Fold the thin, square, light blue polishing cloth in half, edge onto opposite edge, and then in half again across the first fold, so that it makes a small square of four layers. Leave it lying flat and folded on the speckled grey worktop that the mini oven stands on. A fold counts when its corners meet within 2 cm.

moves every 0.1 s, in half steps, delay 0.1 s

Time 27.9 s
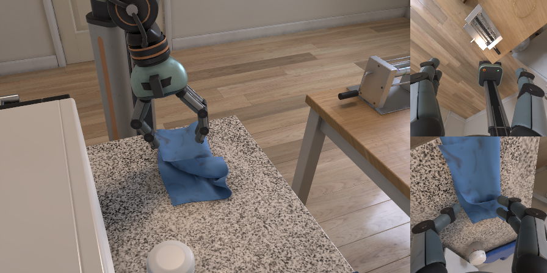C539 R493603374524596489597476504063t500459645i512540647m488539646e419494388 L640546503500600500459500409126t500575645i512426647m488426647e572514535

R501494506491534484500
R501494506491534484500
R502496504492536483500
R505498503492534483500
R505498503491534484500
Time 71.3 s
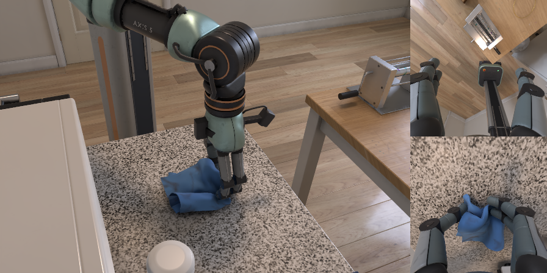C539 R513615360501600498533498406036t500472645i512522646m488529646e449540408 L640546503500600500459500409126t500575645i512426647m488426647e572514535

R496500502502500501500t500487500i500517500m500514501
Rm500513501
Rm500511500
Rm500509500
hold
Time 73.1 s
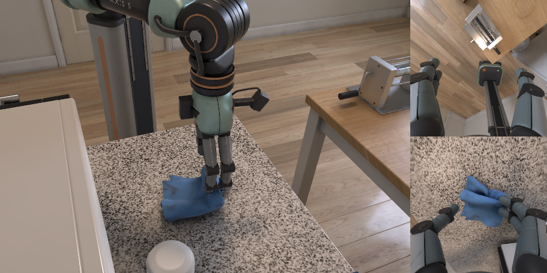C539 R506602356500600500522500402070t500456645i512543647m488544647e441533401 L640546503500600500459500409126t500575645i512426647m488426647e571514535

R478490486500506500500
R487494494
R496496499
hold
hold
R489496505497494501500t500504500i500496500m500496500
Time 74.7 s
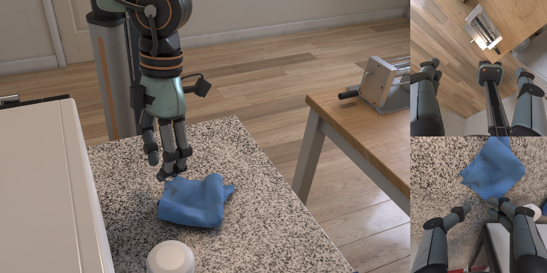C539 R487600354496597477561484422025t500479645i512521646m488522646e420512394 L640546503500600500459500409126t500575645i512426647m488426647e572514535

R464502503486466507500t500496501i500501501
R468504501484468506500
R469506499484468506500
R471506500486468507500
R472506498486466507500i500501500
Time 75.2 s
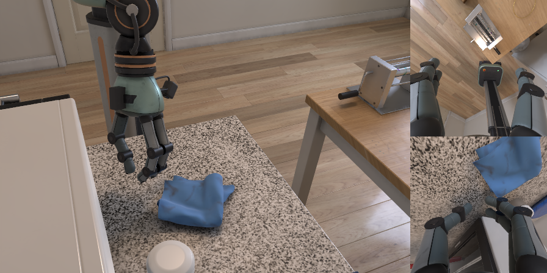C539 R478602353500592462582479448022t500480645i512519646m488519646e417499390 L640546503500600500459500409126t500575645i512426647m488426647e572514535

R473506497484468506500
R473506497484468506500
R477508499486468507500
R478508497486468507500
R479510496484468506500
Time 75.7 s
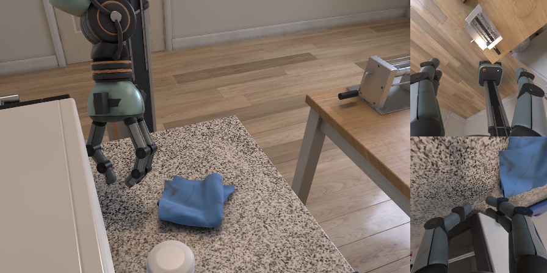C539 R472605351509586449596480482023t500479645i512520646m488519646e415494390 L640546503500600500459500409126t500575645i512426647m488426647e572514535

R482508495485468504500
R485508497485470504500
R488508497487472506500
R491506496487476506500
R492506497489480505500
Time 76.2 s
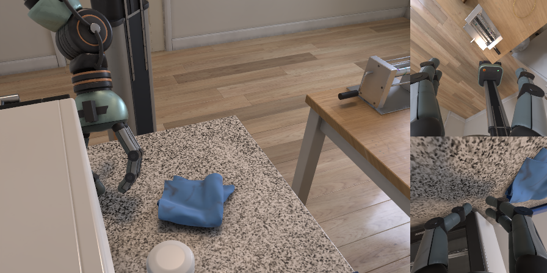C539 R468608349519580443598484510023t500479645i512520646m488519646e410498394 L640546503500600500459500409126t500575645i512426647m488426647e572514535

R494504498493484503500
R496502499494488501500
hold
hold
hold
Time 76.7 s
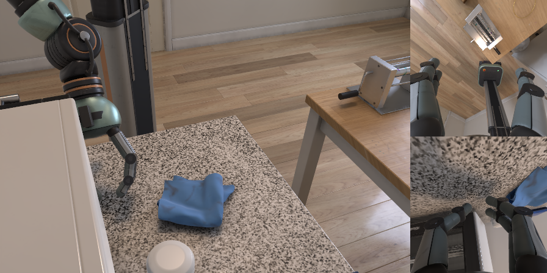C539 R467609348525577441596488524023t500479645i512520646m488519646e407501398 L640546503500600500459500409126t500575645i512426647m488426647e572514535

R494496501497504501500
R490494501496510499500
R486492500492514497500
R483492501491518496500
R483492501492518497500
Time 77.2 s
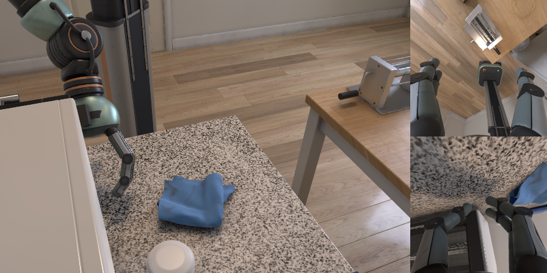C539 R465609348520574436598488517023t500479645i512520646m488519646e406503400 L640546503500600500459500409126t500575645i512426647m488426647e572514535

R484494499492518497500
R485494497491516499500
R486494500494514498500
R490494501496510499500
R492496502496508499500
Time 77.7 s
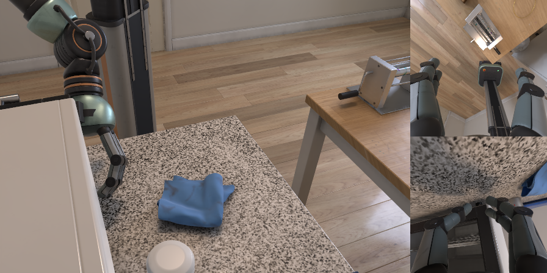C539 R461608347512570429599486503023t500479645i512520646m488519646e404506403 L640546503500600500459500409126t500575645i512426647m488426647e572514535

hold
hold
hold
R509492508506502499500
R523488513513504499500
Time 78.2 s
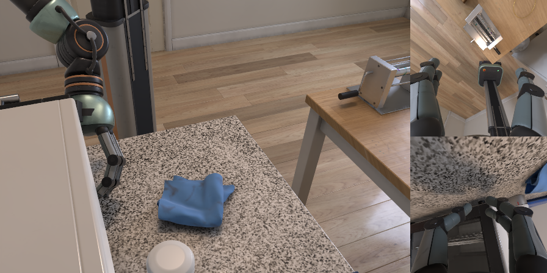C539 R460607347510568428599486500023t500479645i512520646m488519646e404508405 L640546503500600500459500409126t500575645i512426647m488426647e572514535

R535484519519504501500
R545480523526504501500
R553480526529506500500
R560482528532506499500
R563486528532506499500
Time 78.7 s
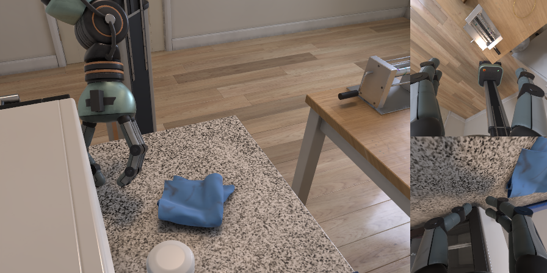C539 R470604352507581442599486493023t500479645i512520646m488519646e411500394 L640546503500600500459500409126t500575645i512426647m488426647e572514535

R562488527533506501500
R557492526534506499500
R555496525533506498500
R549502521530506498500
R545504518532506499500
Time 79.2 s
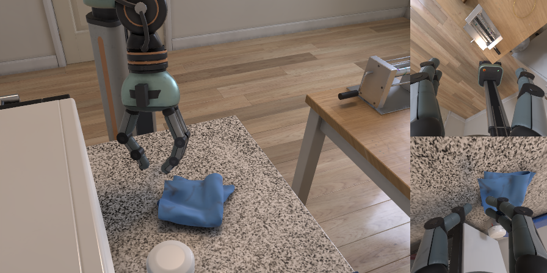C539 R487603359505595468598489484023t500479645i512520646m488519646e416509395 L640546503500600500459500409126t500575645i512426647m488426647e572514535

R535508516529506500500
R527510513524506499500
R518510509520504499500
R513508506517504499500
R508512506510502499500
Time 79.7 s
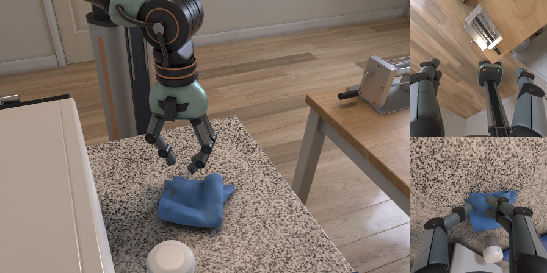C539 R496606362504600493597494477023t500479645i512520646m488519646e425523399 L640546503500600500459500409126t500575645i512426647m488426647e572514535

R506516506
R502510504
hold
hold
R499506502
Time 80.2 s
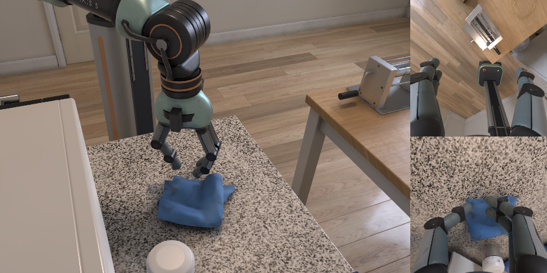C539 R498609363504600497597495476023t500479645i512520646m488519646e428528401 L640546503500600500459500409126t500575645i512426647m488426647e572514535

R499518502500498500500
R499522502
R499520502498498499500
R499516502498498499500
R499510502500498500500t500498500i500502500m500502500
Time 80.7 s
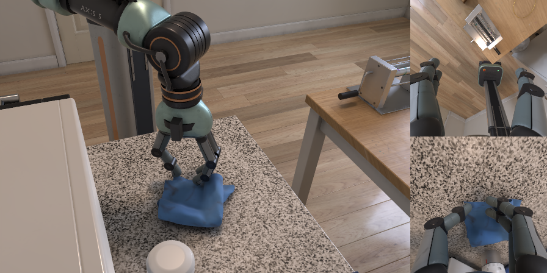C539 R498613363505600498597495477023t500479645i512520646m488519646e430531404 L640546503500600500459500409126t500575645i512426647m488426647e572514535

R501504503500496500500m500503500
R502502504500494500500t500495501i500504500m500506501
R503502502502494501500t500495501m500506501
R503502502502494501500t500492501i500504500m500508501
R503502502502494501500m500508501
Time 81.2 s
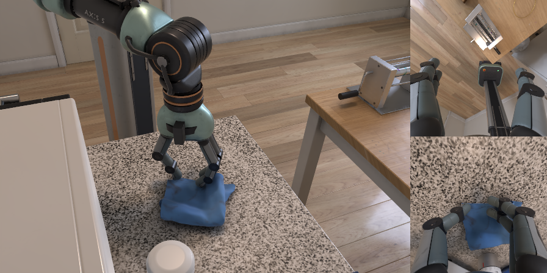C539 R499615363505600498598495481028t500477645i512523647m488522646e432533405 L640546503500600500459500409126t500575645i512426647m488426647e572514535

R503502502500494500500t500491501i500504500m500510501
R503502502500494500500t500491501m500510501
R502502504
Rm500506501
R496500502
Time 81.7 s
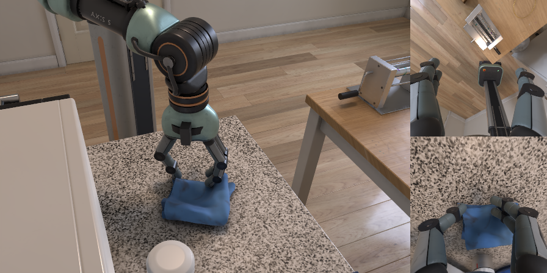C539 R501615363504600498599496486042t500470645i512528647m488530646e433534405 L640546503500600500459500409126t500575645i512426647m488426647e572514535

R494484501502502501500t500501500i500498500m500499500
R493468500502506501500t500507499i500495499m500495499
R492468497500518500500t500512497i500492498m500491498
R491474496500530500500t500512497i500492498m500491498
R492480494500536500500t500497501i500505501m500501501
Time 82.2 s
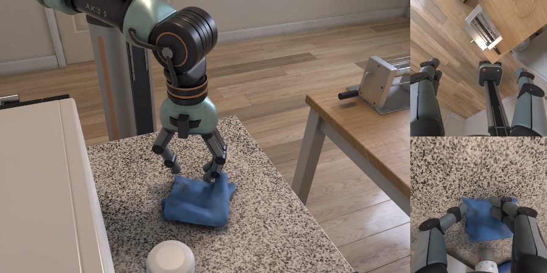C539 R500610362504600499598496480035t500474645i512524646m488528646e431531402 L640546503500600500459500409126t500575645i512426647m488426647e572514535

R492484494500536500500t500498502i500502501m500499501
R492484494502536501500t500498501i500501501m500501501
R490486493502536501500t500507499i500494499m500495499
R488488492500536500500t500502500i500499500m500499500
R487490494500536500500t500506499i500496499m500494499
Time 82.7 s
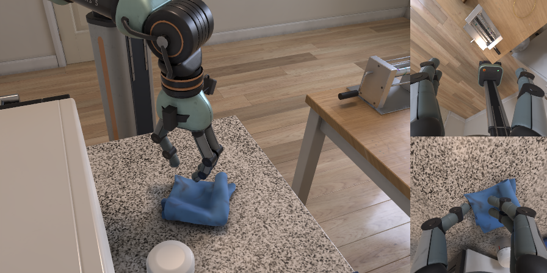C539 R498606360502600499585497448029t500477645i512522646m488524646e429526399 L640546503500600500459500409126t500575645i512426647m488426647e572514535

R488490492500538500500t500497501i500502501m500500501
R487492491500536500500
R487494491502536501500
R487494491502536501500
R488494492500536500500
